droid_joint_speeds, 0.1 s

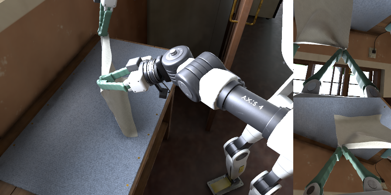R joints -26 124 26 103 -51 7 138, 556 -523 285, 24 -3 -97, 13 99 0, 1. L joints 90 -3 -89 79 -18 -43 87, 642 -254 289, 64 -60 -47, 68 73 0, 1. Torso joints 523. Camera 747 264 780, -29 -61 -74, -90 43 0

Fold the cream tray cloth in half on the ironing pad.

[-0.64, 0.24, 0.09, -0.62, 0.42, 0.11, -0.12, 1.00, -0.13, -0.32, -0.23, -0.94, 0.38, 0.59, -0.23, 1.00, 0.000]
